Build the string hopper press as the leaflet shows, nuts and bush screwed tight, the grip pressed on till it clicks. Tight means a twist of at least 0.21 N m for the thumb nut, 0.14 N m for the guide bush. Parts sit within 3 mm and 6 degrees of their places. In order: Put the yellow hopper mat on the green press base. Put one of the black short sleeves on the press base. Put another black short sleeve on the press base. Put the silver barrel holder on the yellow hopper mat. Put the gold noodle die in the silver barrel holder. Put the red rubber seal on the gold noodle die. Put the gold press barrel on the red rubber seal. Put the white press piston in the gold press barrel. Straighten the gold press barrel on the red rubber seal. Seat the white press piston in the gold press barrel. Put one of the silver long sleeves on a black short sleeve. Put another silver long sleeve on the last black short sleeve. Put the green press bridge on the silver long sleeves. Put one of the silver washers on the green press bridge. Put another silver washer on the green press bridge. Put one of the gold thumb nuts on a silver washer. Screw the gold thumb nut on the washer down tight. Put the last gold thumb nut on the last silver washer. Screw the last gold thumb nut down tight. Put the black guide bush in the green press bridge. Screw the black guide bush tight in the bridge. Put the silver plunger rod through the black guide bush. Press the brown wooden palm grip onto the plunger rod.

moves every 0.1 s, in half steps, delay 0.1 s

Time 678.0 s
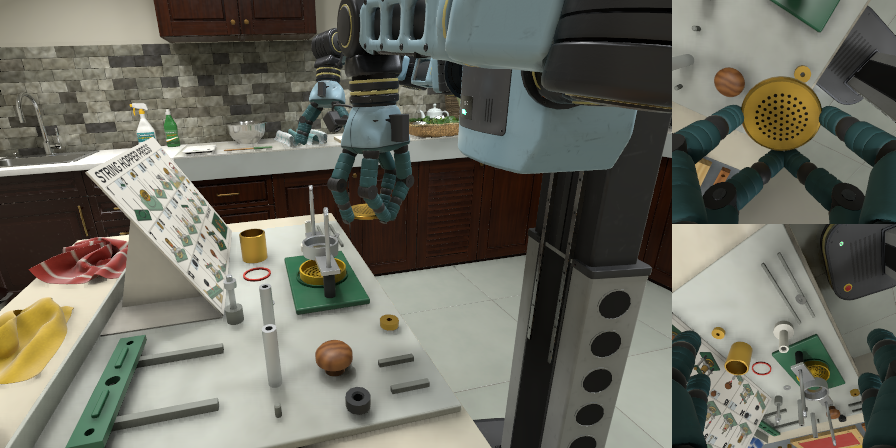C520 R493531492492597478595500469112t518434631i519566631m481566631r481434631e558494551 L512537377503600499571499571050t518531631i519465631m481495631r481506631e541492308

L470476579500458500500
L469486583502456501500
L468494586501456502500
L469498588501456502500e436484574
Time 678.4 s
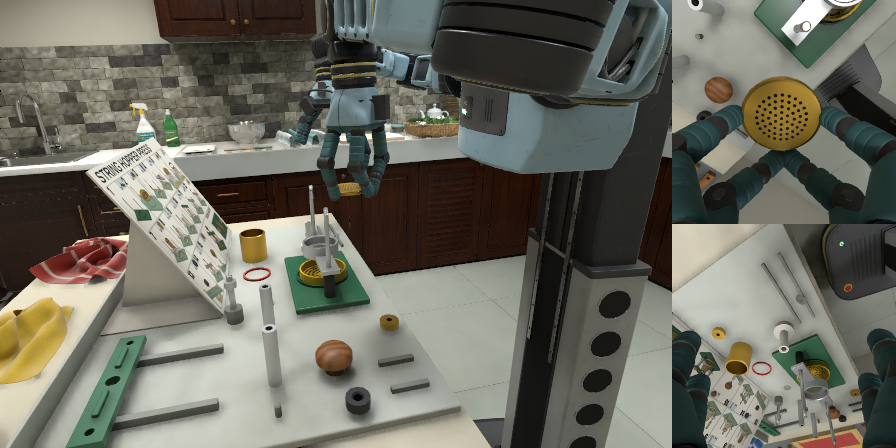C520 R493531493492597478595500469112t518434631i519566631m481566631r481434631e558494551 L507534389503600499553499585050t518531631i519465631m481495631r481506631e531490316

L469498588501458502500
L468498586502458501500
L466498586502458501500
L466498586502456501500
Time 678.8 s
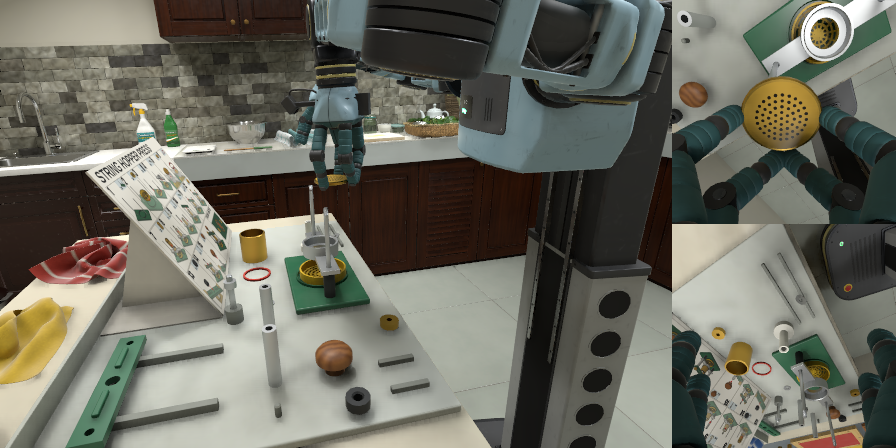C520 R493531493492597477595500469112t518434631i519566631m481566631r481434631e558493551 L500534405504600500527499596050t518531631i519465631m481495631r481506631e518487332

L471502581501456502500
L475512574501460504500
L482534555501472504500
L489558534
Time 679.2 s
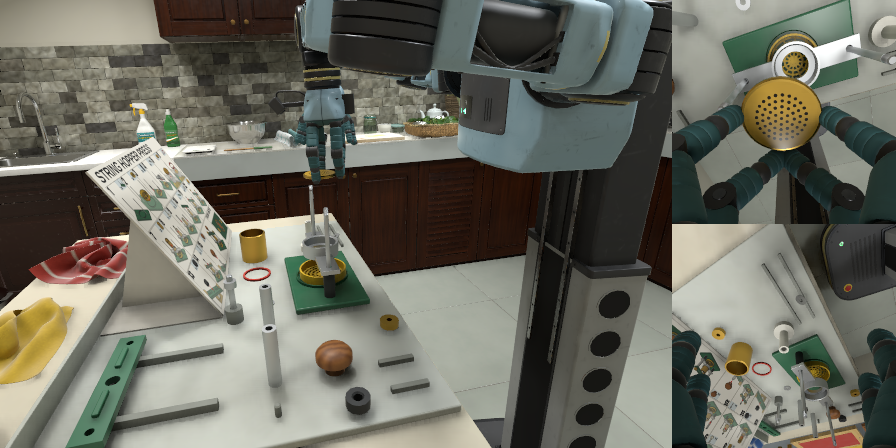C520 R493531493492597477595500469112t518434631i519566631m481566631r481434631e558493551 L496535417503600500506500600050t518531631i519465631m481495631r481506631e514486342

L496582514502494501500
L501594502
L503594495
L502584493
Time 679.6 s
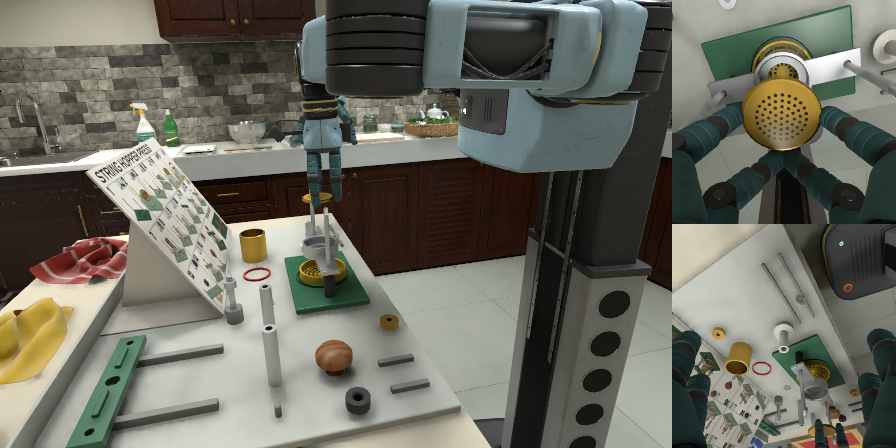C520 R493531493492597477595500469112t518434631i519566631m481566631r481434631e558493551 L495548421503600501501499600050t518531631i519465631m481495631r481506631e512491346

L502564493
L503544495
L503524497
hold
